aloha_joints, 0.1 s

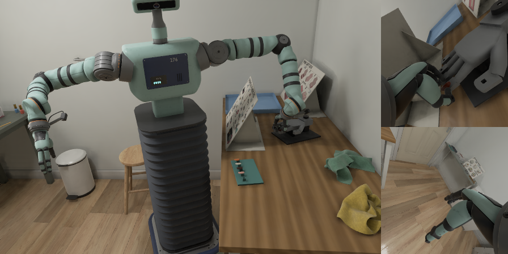R joints -46 70 36 126 84 -59 30, 285 -478 222, 0 0 -100, 100 0 0, 81, tips 13 -10 103, 18 89 104, 3 90 105. L joints 23 96 -74 101 -106 84 -12, 137 527 64, 0 0 -100, 100 9 0, 10, tips 14 -23 90, 14 -56 91, 5 -36 63. Torso joints 327. Base. Camera 1165 -184 676, -88 21 -42, 27 96 -8
[0.394, 1.672, -1.295, 1.771, -1.851, 1.458, -0.208, 0.13, 0.014, -0.023, 0.090, 0.014, -0.056, 0.091, 0.005, -0.036, 0.063, -0.799, 1.215, 0.630, 2.205, 1.474, -1.033, 0.519, 1.00, 0.013, -0.010, 0.103, 0.018, 0.089, 0.104, 0.003, 0.090, 0.105, 0.327, 0.000, 0.000, 0.000]

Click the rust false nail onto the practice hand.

[0.395, 1.677, -1.294, 1.776, -1.849, 1.460, -0.209, 0.12, 0.015, -0.024, 0.090, 0.014, -0.055, 0.092, 0.005, -0.036, 0.062, -0.799, 1.215, 0.630, 2.205, 1.474, -1.033, 0.519, 1.00, 0.013, -0.010, 0.103, 0.018, 0.089, 0.104, 0.003, 0.089, 0.105, 0.327, 0.000, 0.000, 0.000]
